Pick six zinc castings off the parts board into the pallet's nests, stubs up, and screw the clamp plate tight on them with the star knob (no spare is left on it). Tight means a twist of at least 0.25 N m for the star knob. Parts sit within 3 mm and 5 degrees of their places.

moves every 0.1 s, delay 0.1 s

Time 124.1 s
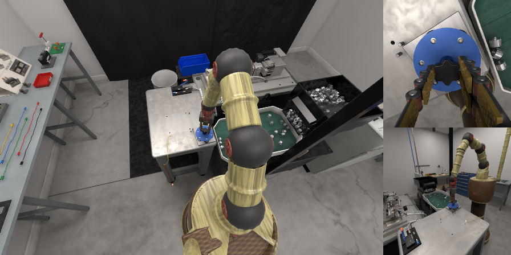C558 R524738391500600500597500477038e529574344

R501499499500557500500
R501499499500557500500
R501499499500557500500
R501499499500557500500
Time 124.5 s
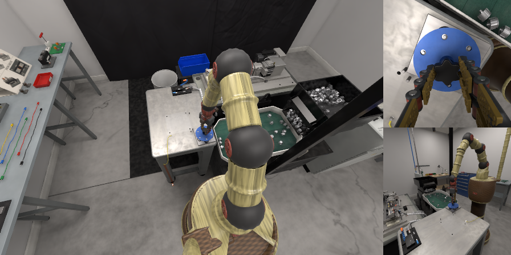C558 R524738391500600500560500420038e529574344

R501499499500557500500
R501499499501557500500
R501499499501557500500
R501499499501558500500
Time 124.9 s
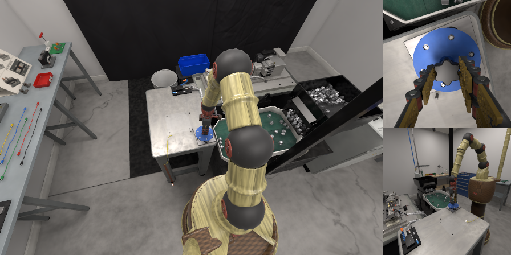C558 R524738391500600500484500401038e529574344

R501499499501558500500
R501499499501557500500
R501499499501557500500
R501499499501557500500
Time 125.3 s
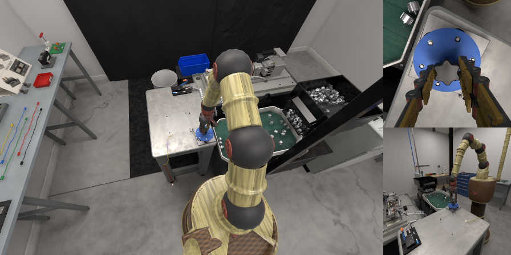C558 R524738391500600500418500443038e529575344

R501499499501557500500
R501499499501557500500
R501499499501558500500
R501499499501558500500
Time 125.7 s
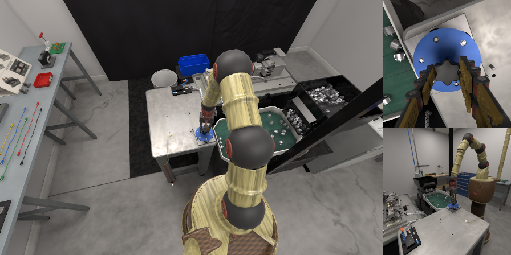C558 R524738391500600500402500520038e529575343

R501499499501557500500
R501499499500557500500
R501499499500557500500
R501499499500557500500
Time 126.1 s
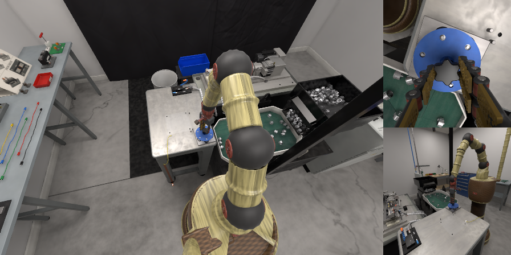C558 R524738392500600500447500585038e529575343

R501499499500557500500
R501499499500557500500
R501499499500556500500
R501499499500552500516
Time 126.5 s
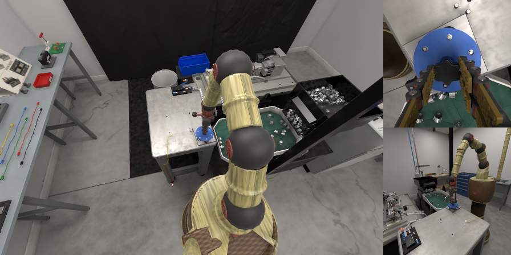C558 R524738392500600500524500597038e529575343

R501498499500535500500
R501498499500516500500
hold
hold
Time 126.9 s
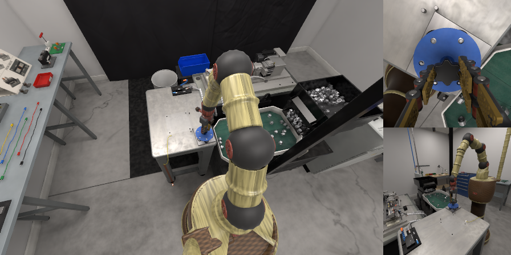C558 R524738391500600500569500573038e529575343

hold
R500499499
hold
hold
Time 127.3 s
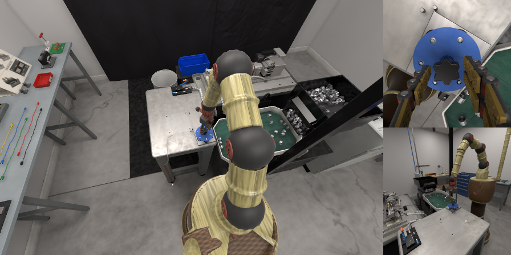C558 R524738391500600500569500573054e529575343

hold
R500498499500478500500
R500498499500455500500
R500498499500443500500
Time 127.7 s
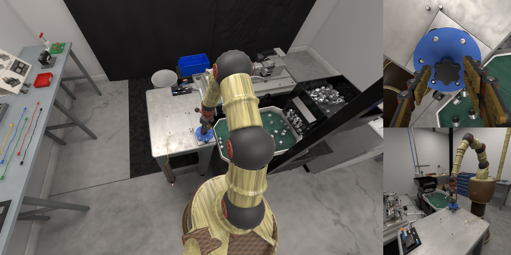C558 R524738391500600500553500585054e529575343

R500498499500443500500
R501498499500443500500
R501499499500443500500
R501499499500443500500
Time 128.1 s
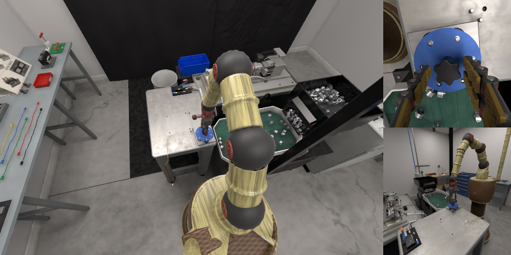C558 R524738391500600500476500597054e529575343

R500498499501443500500
R500498499501443500500
R500498499500443500500
R500499499500443499500
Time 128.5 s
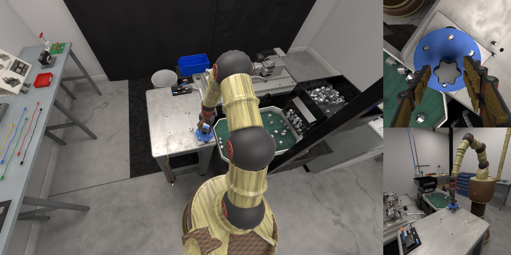C558 R524738391500600500413500550054e529575343

R501499500500443500500
R501499499500443500500
R501498499500443500500
R500498498500443499500
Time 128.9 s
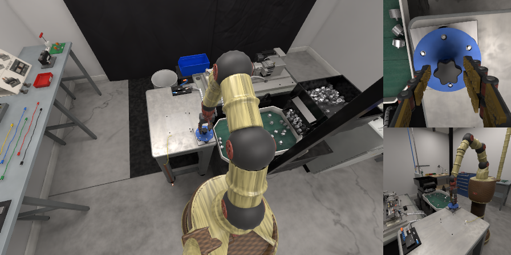C558 R524738391500600500404500472054e529575343

R500499499500443500500
R500499499500443500500
R500499499500443500500
R500498499500443500500
